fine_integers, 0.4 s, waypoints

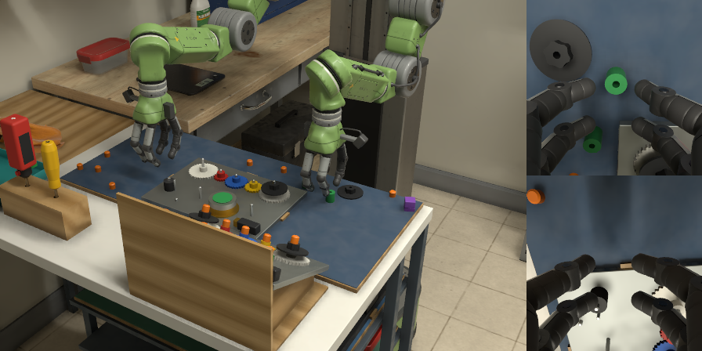R 595 -130 83, 2 0 -100, -100 -6 -2, 29, tips 19 -23 147, 18 22 146, -18 23 146, -18 -23 147. L 423 202 51, -1 0 -100, 99 11 -1, 31, tips 18 24 146, 18 -23 146, -18 -24 147, -18 24 146. Base. Camera 1470 883 793, -67 -54 -50, -63 78 -1
59535,-13045,8276,-22747,21434,-266,2908,1854,-2278,14683,1842,2230,14625,-1842,2280,14649,-1842,-2291,14665,42345,20207,5099,-20897,-23406,65,3128,1819,2385,14639,1842,-2342,14638,-1842,-2431,14656,-1842,2406,14630,0,0,0

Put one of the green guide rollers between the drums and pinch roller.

64777,-18063,7610,-23319,21042,-122,2970,1858,-2274,14686,1842,2330,14625,-1842,2270,14654,-1842,-2279,14670,42489,20036,3954,-20900,-23411,57,3150,1819,2383,14643,1842,-2291,14641,-1842,-2439,14650,-1842,2416,14624,-9,2,1
